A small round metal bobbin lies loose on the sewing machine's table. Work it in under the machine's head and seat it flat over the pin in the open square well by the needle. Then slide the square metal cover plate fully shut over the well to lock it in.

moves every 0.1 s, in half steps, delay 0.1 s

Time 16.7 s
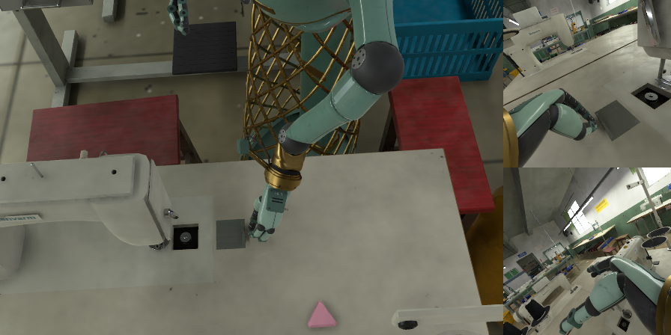C560 R482648401545518412411499454080t513490603i518589604m503589605e446619481 L490743356459591500499500600000t513467603i514454604m505464561e539658381

Le498504500
L502500502
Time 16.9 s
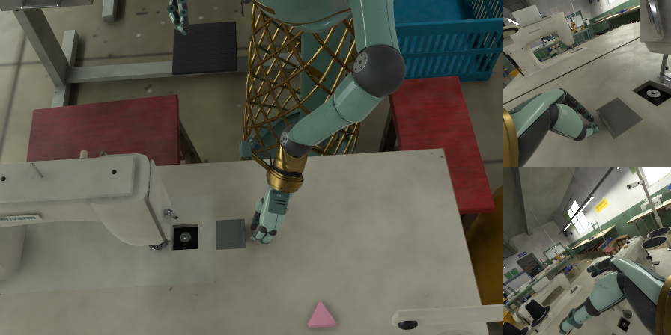C560 R482648401545518412411499454080t513490603i518589604m503589605e446619481 L490744356459591500499500600000t513470604i513451605m505464562e540660381

hold
hold
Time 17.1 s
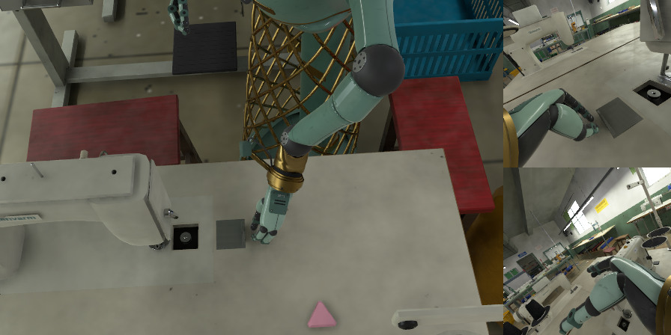C560 R482648401545518412411499454080t513490603i518589604m503589605e446620481 L490744356459591500499500600000t513470604i513451605m505464563e539660381

L492502503
L482504502
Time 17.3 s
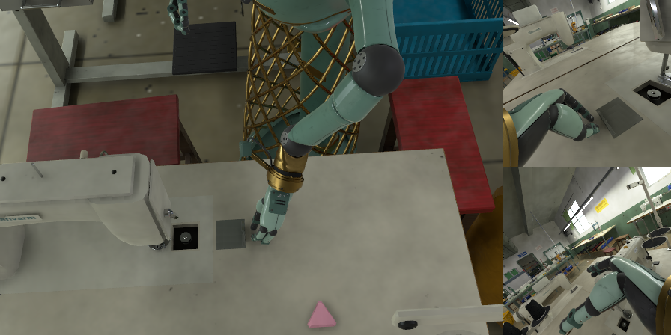C560 R482648401545518412411499454080t513490603i518589604m503589605e446620481 L490744356459591500499500600000t513470604i513451605m505464563e539660381

L476502502
L474500503
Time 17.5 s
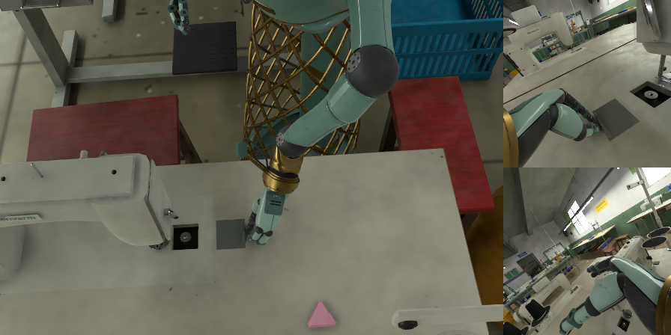C560 R482648401545518412411499454080t513490603i518589604m503589605e446620481 L487744356459591500499500600000t513470604i513451605m505464563e536660381

L464500502
L455502504
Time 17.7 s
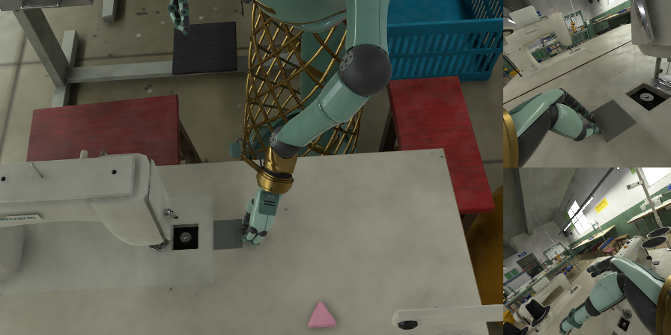C560 R482648401545518412411499454080t513490603i518589604m503589605e446620481 L485744356459591500499500600000t513470604i513451605m505464563e535660381

L451502503t499501500
L449502503
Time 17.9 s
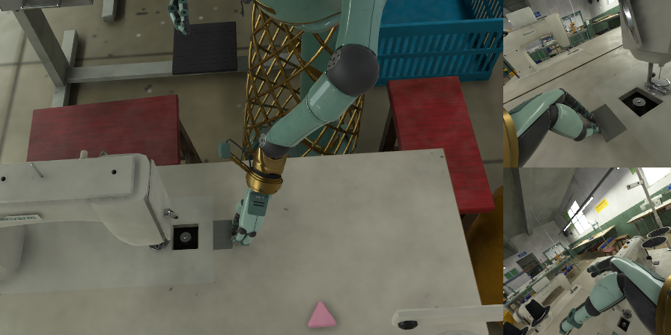C560 R482648401545518412411499454080t513490603i518589604m503589605e446620481 L479744356460591500499500600000t513470604i513451605m505464563e528661382

L453502503
L460502502
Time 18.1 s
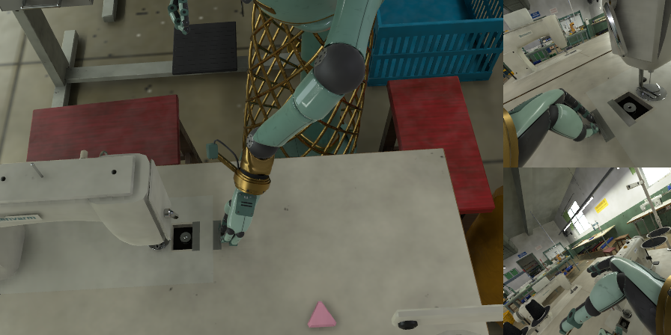C560 R482648401545518412411499454080t513490603i518589604m503589605e446620481 L473744356460591500499500600000t512470604i513451606m505464563e524661383

L468502503
L476502504t500502501
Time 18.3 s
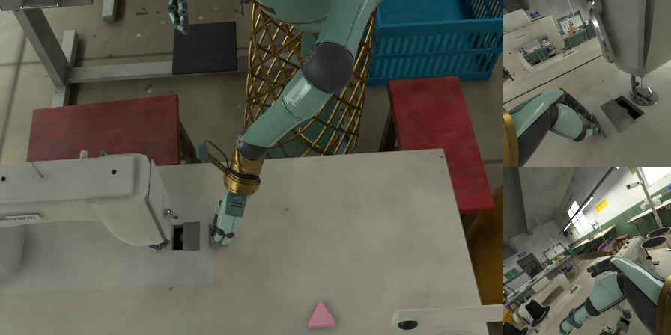C560 R482648401545518412411499454080t513490603i518589604m503589605e446620481 L470744356460591500499500600000t512469604i513451605m505464563e521662384

L482502502t501502501
L488502503t501503501
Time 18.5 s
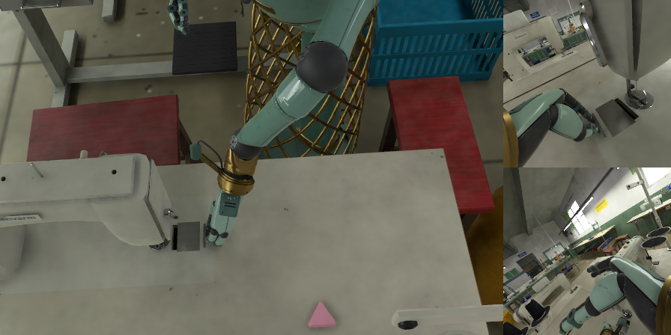C560 R482648401545518412411499454080t513490603i518589604m503589605e446620481 L468744356460591500499500600000t512470604i513451606m505464563e519662385

L492502503
hold
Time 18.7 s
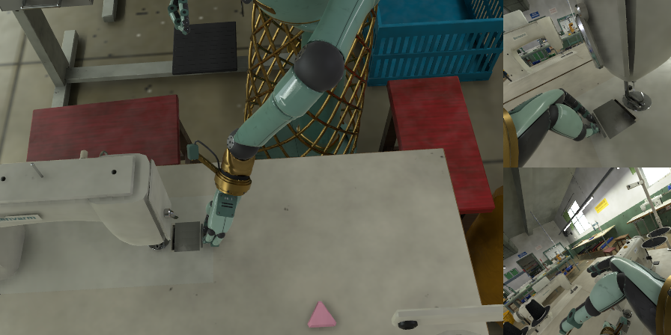C560 R482648401545518412411499454080t513490603i518589604m503589605e446620481 L467744356459591500499500600000t513470604i513451606m505464563e518662385

L496502502
hold
